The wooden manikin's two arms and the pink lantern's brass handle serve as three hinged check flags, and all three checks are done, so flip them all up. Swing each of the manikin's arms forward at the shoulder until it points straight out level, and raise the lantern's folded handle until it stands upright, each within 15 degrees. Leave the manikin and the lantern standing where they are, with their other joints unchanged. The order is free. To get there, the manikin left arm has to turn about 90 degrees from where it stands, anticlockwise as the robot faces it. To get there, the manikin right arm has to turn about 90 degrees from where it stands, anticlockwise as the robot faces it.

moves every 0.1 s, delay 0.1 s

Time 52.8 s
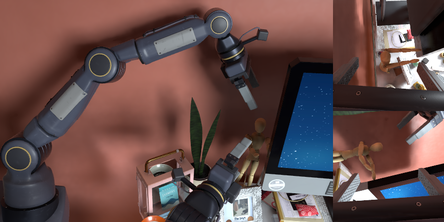C534 R547630395562494578507401486110e463626287 L563612437551585485472500404110e459589441

hold
hold
hold
hold
hold
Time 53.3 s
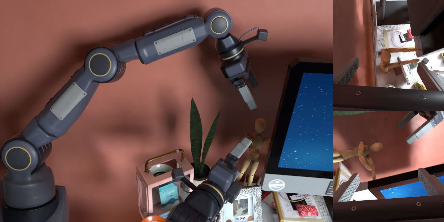C534 R547630395562494578507401486110e463626287 L562612437551585485472500404110e459589441

hold
hold
hold
hold
hold
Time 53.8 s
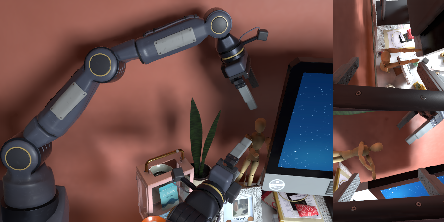C534 R547630395562494578507401486110e463626287 L562612437551585485472500404110e459589441

done
